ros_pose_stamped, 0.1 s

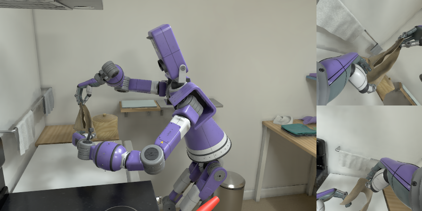R 571 6 347, 24 21 -95, 94 -28 17, 0, tips 15 42 123, 21 56 125, 4 55 125, -13 51 122. L 542 60 197, -40 -90 -18, -91 40 0, 42, tips 15 -18 124, 21 -75 126, 4 -76 125, -12 -76 122. Base. Camera 380 1310 724, -15 -95 -29, -99 15 2
right_pose: {position: {x: 0.5714, y: 0.0056, z: 0.3467}, orientation: {x: -0.784, y: -0.599, z: -0.159, w: 0.012}}
right_gripper: {position: 0.0000}
right_thumb: {thumb_x: 0.0154, thumb_y: 0.0417, thumb_z: 0.1229}
right_index: {index_x: 0.0209, index_y: 0.0563, index_z: 0.1254}
right_middle: {middle_x: 0.0040, middle_y: 0.0550, middle_z: 0.1245}
right_ring: {ring_x: -0.0127, ring_y: 0.0512, ring_z: 0.1217}
left_pose: {position: {x: 0.5422, y: 0.0601, z: 0.1972}, orientation: {x: 0.418, y: -0.643, z: 0.351, w: 0.537}}
left_gripper: {position: 0.0423}
left_thumb: {thumb_x: 0.0149, thumb_y: -0.0179, thumb_z: 0.1243}
left_index: {index_x: 0.0209, index_y: -0.0749, index_z: 0.1256}
left_middle: {middle_x: 0.0042, middle_y: -0.0756, middle_z: 0.1254}
left_ring: {ring_x: -0.0120, ring_y: -0.0755, ring_z: 0.1219}
base: {forward: 0.0000, left: 0.0000, turn_left: 0.000}

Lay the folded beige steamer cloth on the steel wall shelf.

right_pose: {position: {x: 0.5713, y: 0.0058, z: 0.3470}, orientation: {x: -0.784, y: -0.599, z: -0.159, w: 0.012}}
right_gripper: {position: 0.0004}
right_thumb: {thumb_x: 0.0165, thumb_y: 0.0538, thumb_z: 0.1183}
right_index: {index_x: 0.0203, index_y: 0.0469, index_z: 0.1220}
right_middle: {middle_x: 0.0042, middle_y: 0.0513, middle_z: 0.1228}
left_pose: {position: {x: 0.5344, y: 0.0449, z: 0.1922}, orientation: {x: 0.419, y: -0.643, z: 0.350, w: 0.538}}
left_gripper: {position: 0.0416}
left_thumb: {thumb_x: 0.0149, thumb_y: -0.0187, thumb_z: 0.1243}
left_index: {index_x: 0.0210, index_y: -0.0750, index_z: 0.1256}
left_middle: {middle_x: 0.0042, middle_y: -0.0746, middle_z: 0.1254}
left_ring: {ring_x: -0.0120, ring_y: -0.0750, ring_z: 0.1219}
base: {forward: 0.0000, left: -0.0003, turn_left: 0.000}
